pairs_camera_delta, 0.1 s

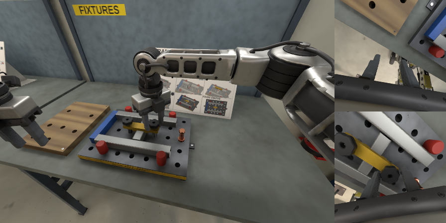R -46 41 443, 0 80 61, 79 -37 49, 47. L -354 78 328, 0 80 60, 99 -7 10, 46. Base. Head -6 37. Camera 392, 0 -80 -61

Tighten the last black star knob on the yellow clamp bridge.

R: position x=+0 y=+0 z=+0 | L: position x=+0 y=+0 z=+0 | base forward=+0 left=+0 turn_left=+0.0
